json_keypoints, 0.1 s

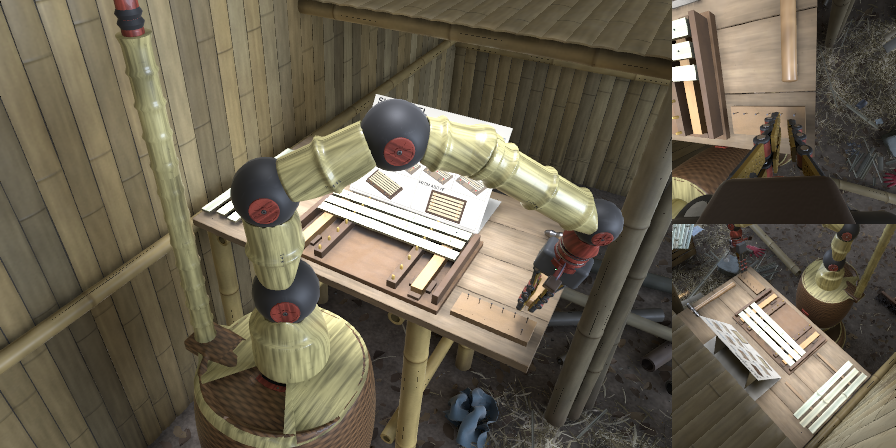R 388 -384 868, 10 27 -96, 0 -96 -27, 11. Base. Camera -522 -485 1713, 66 44 -61, 54 -84 -2
{"arm": {"points": [375.7, -416.0, 982.9, 388.2, -368.8, 872.1, 388.3, -398.8, 863.8]}, "base": [0.0, 0.0, 0.000]}

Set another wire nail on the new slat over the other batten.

{"arm": {"points": [356.0, -423.0, 959.6, 368.2, -377.6, 848.1, 368.3, -408.2, 840.1]}, "base": [0.0, 0.1, 0.000]}
